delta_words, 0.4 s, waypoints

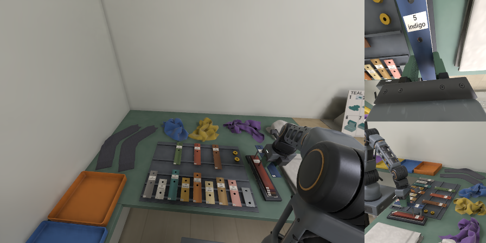R 392 512 383, 0 99 13, 100 0 -2, 35. Base. Camera 628, 0 60 80, 100 0 0

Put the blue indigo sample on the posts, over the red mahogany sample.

R down 4 near 2 close 6 B500500500
